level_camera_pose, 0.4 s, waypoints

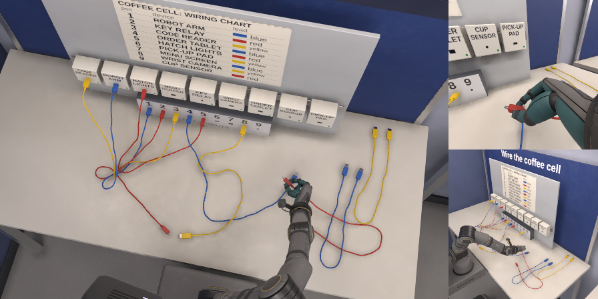R 205 1670 545, -47 64 61, 79 0 61, 3, tips 13 27 104, 15 46 106, 6 38 53. Base. Camera 1755, 0 93 37, 100 0 0
R551917386453564561579500561003t500500500i500500500m500500500 B500500500

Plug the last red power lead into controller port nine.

R541917397476564573595500531000t503512496i500489496
